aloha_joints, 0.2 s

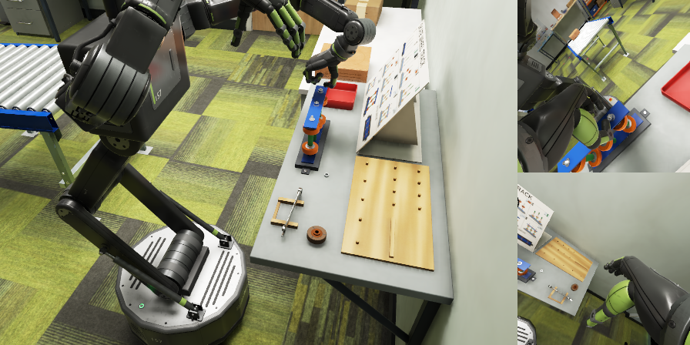R joints 126 37 -70 102 -87 109 -114, 405 -134 1281, 0 0 -100, 100 0 0, 96, tips 15 -12 123, 21 106 124, 4 106 125, -13 107 122, -28 104 102. L joints 103 36 -112 75 118 -113 -157, 455 280 965, 0 0 -100, 97 -24 0, 10, tips 17 -29 107, 17 -65 108, 7 -43 74, -10 -40 64, -22 -39 59. Torso joints 402. Base. Camera 595 -816 1599, -22 71 -67, 96 27 -3
[1.792, 0.629, -1.953, 1.300, 2.055, -1.977, -2.737, 0.11, 0.017, -0.029, 0.107, 0.017, -0.065, 0.108, 0.007, -0.043, 0.074, -0.010, -0.040, 0.064, -0.022, -0.039, 0.059, 2.198, 0.643, -1.225, 1.785, -1.512, 1.901, -1.991, 1.00, 0.015, -0.012, 0.123, 0.021, 0.106, 0.124, 0.004, 0.106, 0.125, -0.013, 0.107, 0.122, -0.028, 0.104, 0.102, 0.402, 0.000, 0.000, 0.000]

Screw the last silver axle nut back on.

[1.793, 0.628, -1.954, 1.298, 2.056, -1.978, -2.739, 0.11, 0.017, -0.028, 0.107, 0.017, -0.065, 0.107, 0.007, -0.043, 0.074, -0.010, -0.040, 0.066, -0.021, -0.039, 0.059, 2.199, 0.643, -1.225, 1.784, -1.512, 1.901, -1.991, 1.00, 0.015, -0.012, 0.123, 0.021, 0.106, 0.124, 0.004, 0.106, 0.125, -0.013, 0.107, 0.122, -0.028, 0.104, 0.102, 0.402, 0.000, 0.000, 0.000]
